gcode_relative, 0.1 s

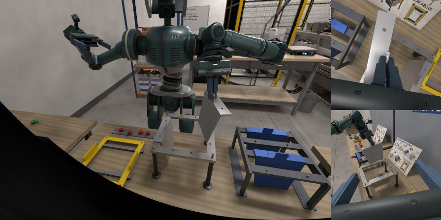R 344 -249 521, 39 89 -23, 92 -36 15, 110. L 446 260 370, 36 10 -93, 28 -96 0, 4. Base. Camera 963 224 613, -83 -23 -52, -25 97 -4

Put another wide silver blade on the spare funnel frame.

T2 G91 G1 X-4.2 Y-10.5 Z-2.7 A-0.1 B-0.2 C-3.9 S0.0
